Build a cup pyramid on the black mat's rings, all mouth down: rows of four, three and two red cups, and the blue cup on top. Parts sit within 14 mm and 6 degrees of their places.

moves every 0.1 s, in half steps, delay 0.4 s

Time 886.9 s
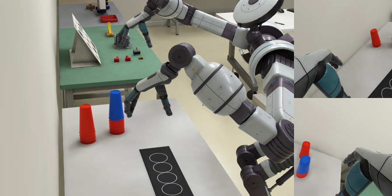C523 R483642759501600500400501506119t521486652i530630654m506630655e553625858 L501659600500600500600500494119t521513652i530370654m506370654e612672565

hold
B500501500
B498504500
B496508500
B494513500
B493517500
B491521500
B489525500
B488528500
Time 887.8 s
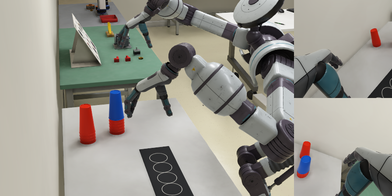C523 R484642758501600500400501506119t521486652i530630654m506630655e554625856 L501659599500600500600500494119t521513652i530370654m506370654e613672563

B487530500
B486533500
B484535500
B484537500
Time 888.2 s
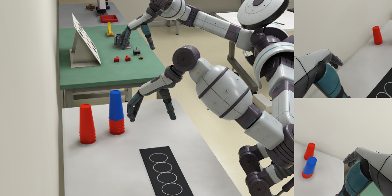C523 R487642749501600500400501506119t521486652i530630654m506630655e557625847 L505659590500600500600500494119t521513652i530370654m506370654e616672554

B483538501
B483539501
B483539500
B483539500
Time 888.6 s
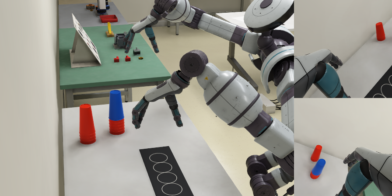C523 R492642735501600500400501506119t521486652i530630654m506630655e562625833 L510659576500600500600500494119t521513652i530370654m506370654e621672540

B483538500
B484537500
B485535500
B486533500
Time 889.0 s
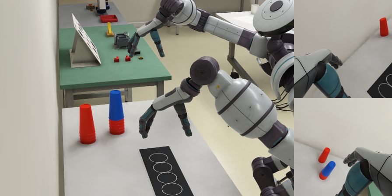C523 R498642718501600500400501506119t521486652i530630654m506630655e568625816 L516659558500600500600500494119t521513652i530370654m506370654e628672523

B487530500
B488527500
B489524500
B490521500
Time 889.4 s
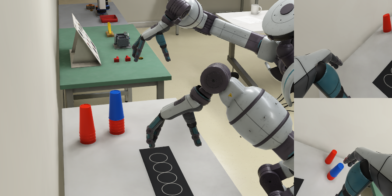C523 R504642701501600500400501506119t521486652i530630654m506630655e574625800 L522659542500600500600500494119t521513652i530370654m506370654e633672507

B492517500
B495513500
B497509500
B498505500
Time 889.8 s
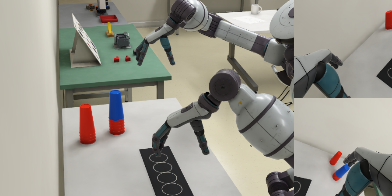C523 R509642689501600500400501506119t521486652i530630654m506630655e579625788 L527659530500600500600500494119t521513652i530370654m506370654e638672495

hold
hold
hold
hold
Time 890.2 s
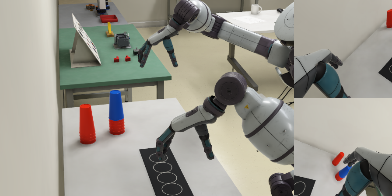C523 R511642683501600501400501506119t521486652i530630654m506630655e581625782 L529659523500600500600500494119t521513652i530370654m506370654e640672489

hold
R509500509 L496500511t500498501i500502501m500502500
R520500522499500502500 L490502526t500495501i500505501m500506500
R534500542 L485502549t500492501i500508501m500509500
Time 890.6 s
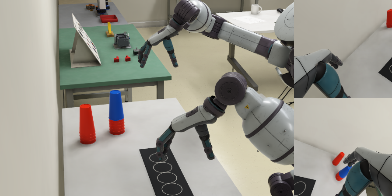C523 R511642683501600500400501506119t521486652i530630654m506630655e581625781 L529659523500600500600500494119t521513652i530370654m506370654e640672488

R547500556 L478502565t500493501m500505500
R557500566 L473502579500502500500t500495500i500504500m500505500
R562500573 L468504587t500497500i500501500m500501500
R567500578 L464506594t500499500m500501500
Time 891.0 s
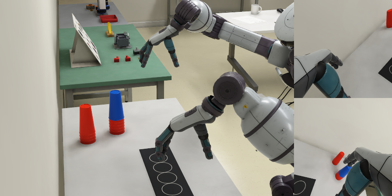C523 R513642685500600500400500506119t521486652i530630654m506630655e583626784 L528659526500600500600500494118t522511653i530373654m506372654e640670488

R571500582 L462506602500502500500t500499500m500501500
R572500581e588508564 L464506608t499500500i500501500m500502500
R566500575 L464504608499502502500
R554498559 L463504605501502503500m500501500
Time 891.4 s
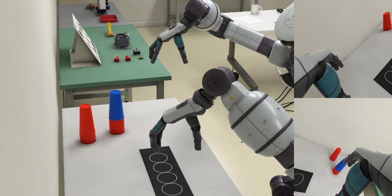C523 R524642698499600500400499506119t521486652i530630654m506630655e594628796 L522660541500600500600500493104t522504653i530380655m506379654e628672492

R535500540 L463508605500504500500
R516500520 L461508604e426494551
R505502507 L461508604500502500500e432486549
L462506602502502501500e431496558
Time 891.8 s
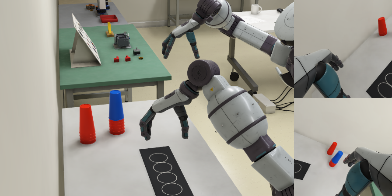C523 R539642715499600500400499506119t521486652i530630654m506630655e612631810 L514661563500600500600500492102t521503653i530380655m506380654e608678503

R500498500 L463506605502504501500
L463506605
L463506605
L463508605499504502500
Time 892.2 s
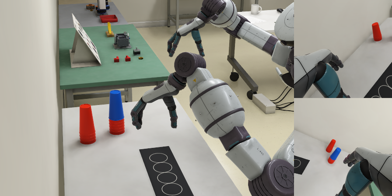C523 R544642720500600500400500506119t521486652i530630654m506630655e618633814 L506663586501600499600499490102t521503653i530381655m506381654e591678515

L463506605
L463506605501504503500
L463506605e454490575
L463506605502502501500
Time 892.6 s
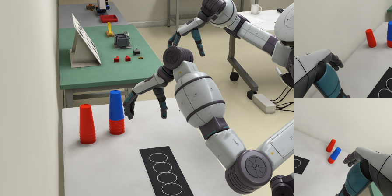C523 R544642720500600500400500506119t521486652i530630654m506630655e618633814 L498664608501600500599499489102t521503653i530381655m506381654e576679531

L463506605502502501500
L463508605501504503500
L463506605
L463506605501502503500
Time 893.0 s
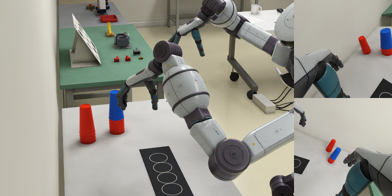C523 R544642720500600500400500506119t521486652i530630654m506630655e618633814 L489665630501600500599499486102t521503653i530381655m506381654e564678548

L463506605502502501500
L464508603500504500500e478482586
L463506605e481476585
L461506604501502503500e484474587
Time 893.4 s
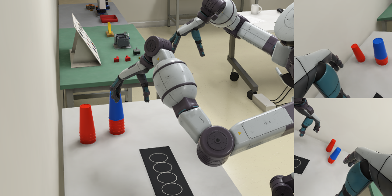C523 R544642720500600500400500506119t521486652i530630654m506630655e618633814 L481667653501600500599499484102t521503653i530381655m506381654e556676567

L461506604
L461506604501502503500
L463506605
L464506599503502504500
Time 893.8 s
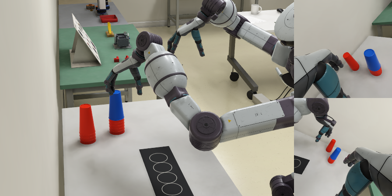C523 R544642720500600500400500506119t521486652i530630654m506630655e618633814 L473668675502600499598498482102t521503653i530381655m506381654e550671586

L467506589
L473504570e505470562
L482504545501500503500e503472536
L488502521e501482514
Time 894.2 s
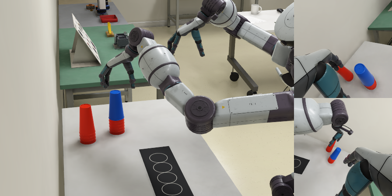C523 R544642720500600500400500506119t521486652i530630654m506630655e618633814 L465669698502600499598498481102t521503653i530381655m506381654e548665608

L494502506
hold
hold
hold
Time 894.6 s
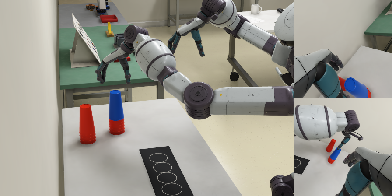C523 R544642721500600500400500506119t521486652i530630654m506630655e618633814 L459670713501600499598499480102t521503653i530381655m506381654e549658622

hold
Rt500501501i500499501m500498500 L498518499t500498500i500501500m500502500e498500487
Rt500505501i500495501m500495500 L499538497t500495500i500504500m500505500e496504477
Rt500506501i500492501m500492500 L497562496t500492500i500507500m500509500e498522478
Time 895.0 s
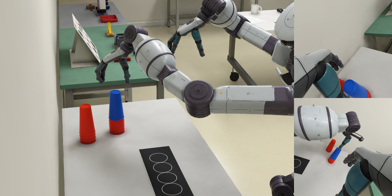C523 R544642720500600500400500506119t521486652i530630654m506630655e618632814 L459670714500600500598500480102t521503653i530381655m506381654e549658623

Rt500507501i500496500m500495500 L499574497t500490500i500510500m500510500e501536482
Rt500505501i500502499m500495500 L498574499t500489500i500511500m500511500
Ri500505498m500496500 L500562500t500489500i500511500m500511500
Ri500505498 L502540501t500490500i500510500m500511500
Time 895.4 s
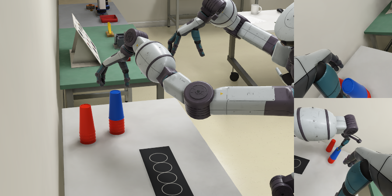C523 R544642720500600500400500506117t521489652i530624655m506627654e618633814 L458675714500600500598500480096t521500653i530383655m506384654e548658621

Ri500505498 L500522500t500490500i500510500m500511500
Rt500500499i500505498 L500506500t500490500i500511500m500511500
Rt500499500i500508498m500499500 Lt500491500i500511500m500511500
Rt500503501i500506499m500498500 Lt500504500i500506500m500505500
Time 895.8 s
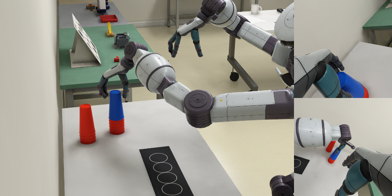C523 R544642720500600500400500506103t521496655i529618657m506620654e618633814 L458690714500600500598500480070t521487653i530396655m506397654e549666618

Rt500501500i500506498m500499500 L500500500t500500499i500501500m500500499
Ri500501499m500501500 L500490500t501495499i500502499m500500499
Ri500498499m500501500 L500472500
Ri500497499 L500442500t500493500i500503499m500502500
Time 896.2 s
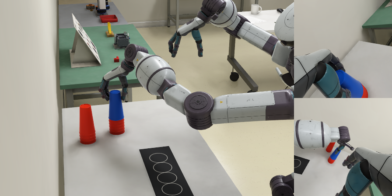C523 R544642720500600500400500506105t521495654i529621656m506619654e618633814 L458691714500600500598500480051t521480654i530408655m506409655e549668618

R500500500t500498500i500498500 L500418500
R490502497t500503500m500499500 L500398500
R476506494t500500499i500499500m500501500 L500392500e499430515
R454514488t500501500i500498500m500499500 L499396497e499424511
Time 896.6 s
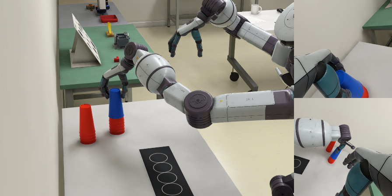C523 R544642720500600500400500506103t521497654i529622655m506619654e618633814 L458688713500600500598500480051t522480653i530408655m506408654e549666618

R432520483t500503500i500495500m500498500 L500404488e499420497
R412526477t500499500i501500500m499500500 L500416463e498434471
R401528473t500499500m500501500 L500424434e495454447
R397530471502502501500i500502500 L501436411
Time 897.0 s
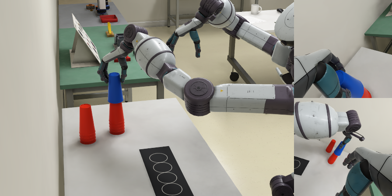C523 R541643720500600500400500506101t521498653i529620655m506619654e617633813 L458666714500600500598500480051t521480653i530408654m506408655e548655621

R397528471e438504455 L502442401
R399530472e443504455 L504446397
R398528474e444508453 L504450397
R398530474e445510451 L502454396
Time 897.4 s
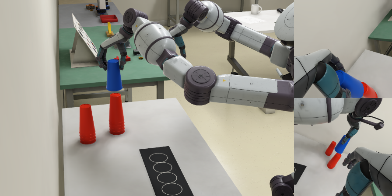C523 R522648715501600500400501506102t521497653i530619655m506619654e606634807 L459649704500600500598500480051t521480653i530408654m506408655e548641616

R398528474 L502454394
R398530474501502503500 L504454393
R398530474 L503454395
R398528474 L503456395
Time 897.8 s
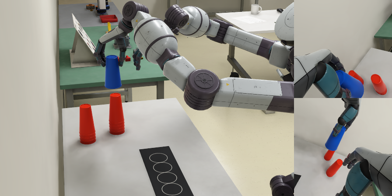C523 R500654709502600500400501507102t521496653i530619655m506619654e593635797 L460638683499600500598501480051t521480653i530408654m506408655e547638599

R398528474 L503456395e515484435
R398530474500502504500 L503456395e518480434
R398532474 L503452395e519480440
R397534475 L503454395e519484444
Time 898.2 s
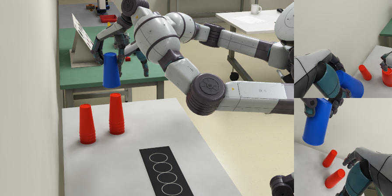C523 R479661703502600501400502507102t521496653i530619655m506619654e581637784 L461628660500600500598500480051t521480653i530408654m506408655e549636584

R397528475 L504452397e520478447
R399534476 L503458395e521482450
R399530476 L503452395e521474454
R410530480501502503500 L503454395e521476457
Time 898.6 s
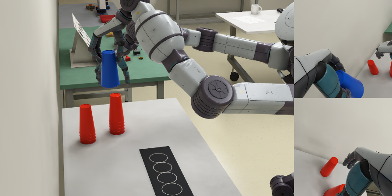C523 R457667697501600500400501508102t521496653i530619655m506619654e570639769 L462618638500600500598500480051t521480653i530408654m506408655e553633570

R423530483 L504456397e522474460
R442518489 L504456406
R465510492 L504462418
R485504499 L504474443
